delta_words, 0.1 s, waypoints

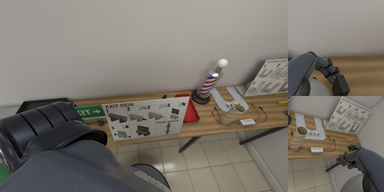R 546 337 50, 0 100 0, 56 0 83, 96, tips 15 -12 123, 21 106 124, 4 106 125, -13 107 122, -28 104 102. L -477 669 399, 73 67 13, 17 0 -99, 29, tips 16 -24 124, 24 -68 125, 6 -67 125, -10 -41 57, -21 -41 52. Base. Head 34 52. Camera 725, 0 79 62, 100 0 0

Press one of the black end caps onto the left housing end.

R right 0 L left 37 up 16 near 64 ccw 1 close 15t502479494i499510498m500511496r500498499l500500500 B500500501 E498500
